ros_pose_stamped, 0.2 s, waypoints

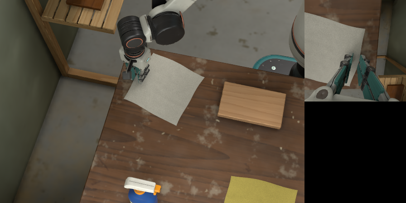R 380 -632 26, 0 0 -100, -26 -97 0, 21. Camera 1033 -345 1368, -38 -15 -91, -25 97 -5
pose: {position: {x: 0.3799, y: -0.6319, z: 0.0264}, orientation: {x: 0.991, y: -0.130, z: -0.002, w: 0.001}}
gripper: {position: 0.0205}

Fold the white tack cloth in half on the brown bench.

pose: {position: {x: 0.3799, y: -0.6321, z: 0.0247}, orientation: {x: 0.991, y: -0.130, z: -0.003, w: 0.000}}
